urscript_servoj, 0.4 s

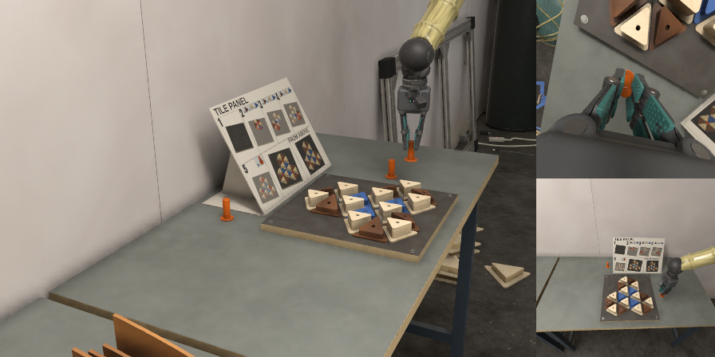R joints 146 46 19 122 -67 -55 -24, 605 -333 137, -1 0 -100, 93 -36 -1, 14. Torso joints 662. Base. Camera 1098 1192 625, -6 -93 -35, -100 8 -3
servoj([2.5560, 0.8067, 0.3280, 2.1327, -1.1691, -0.9550, -0.4235])
rq_move(223)
set_torso([0.662])
set_base([0.000, 0.000, 0.0000])

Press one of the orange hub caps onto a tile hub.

servoj([2.4389, 0.6604, 0.4589, 2.0680, -1.0983, -0.9134, -0.3484])
rq_move(255)
set_base([0.000, 0.000, -0.0007])
